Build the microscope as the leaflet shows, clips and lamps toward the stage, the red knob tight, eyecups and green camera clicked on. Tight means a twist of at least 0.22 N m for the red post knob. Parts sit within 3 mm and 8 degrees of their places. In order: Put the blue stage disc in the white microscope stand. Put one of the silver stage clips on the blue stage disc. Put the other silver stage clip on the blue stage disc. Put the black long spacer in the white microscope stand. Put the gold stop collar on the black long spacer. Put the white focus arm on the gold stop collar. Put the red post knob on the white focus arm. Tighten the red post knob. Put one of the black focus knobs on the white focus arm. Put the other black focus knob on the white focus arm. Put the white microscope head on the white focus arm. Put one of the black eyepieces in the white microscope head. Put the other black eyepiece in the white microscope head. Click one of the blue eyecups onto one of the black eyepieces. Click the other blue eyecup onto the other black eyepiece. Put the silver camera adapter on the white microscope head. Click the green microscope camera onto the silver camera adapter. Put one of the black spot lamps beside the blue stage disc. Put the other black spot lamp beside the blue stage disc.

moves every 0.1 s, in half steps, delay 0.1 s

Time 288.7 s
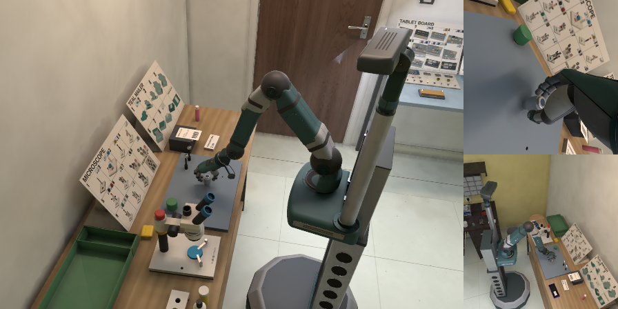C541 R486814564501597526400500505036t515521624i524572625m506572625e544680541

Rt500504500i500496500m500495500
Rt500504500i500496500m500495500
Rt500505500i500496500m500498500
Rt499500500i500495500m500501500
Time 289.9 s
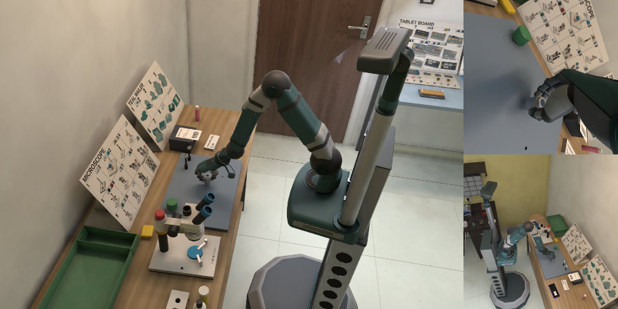C541 R485812564501597526400500505025t515526624i524566625m506567625e544679541

R501478501
R500486500t501515496i499494498
Rt501517496i499493498m500492497
R500498500t501518495i499492498m499491497
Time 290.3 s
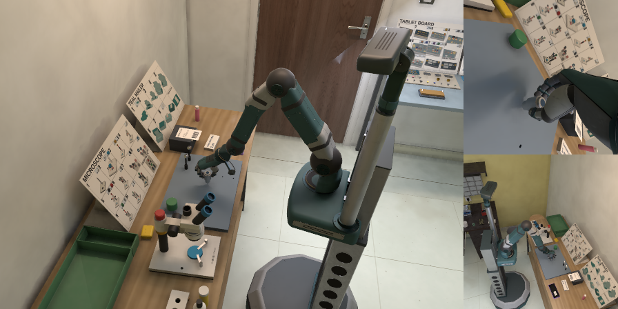C541 R486808564501597526400500505025t515526624i524566625m506567625e548676540

hold
hold
hold
R499460493500498500500
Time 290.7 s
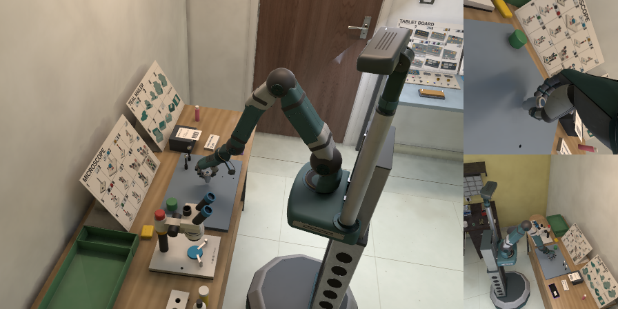C541 R486808565501597526400500505024t515527624i524566625m506567625e548676540

R497418480500494500500
R496398456501488499500
R492396438503482500500
R487398426503478500500
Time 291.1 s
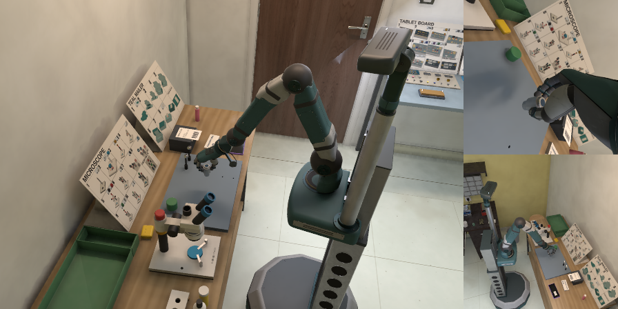C541 R485791558499596527400500498024t515527624i524566625m506567625e559668533

R487400418501476499500
R489402414500478497500
R487402412500478497500
R487402412500478497500
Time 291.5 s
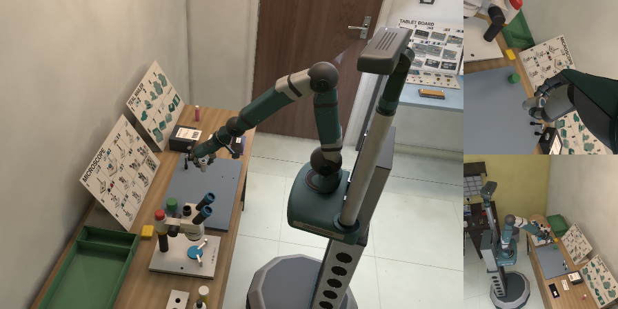C541 R482769541495596528402501481024t515527624i524565625m506567625e577661524

R489400414497480497500
R487402412497482497500
R486406408497480497500
R483416399497480497500
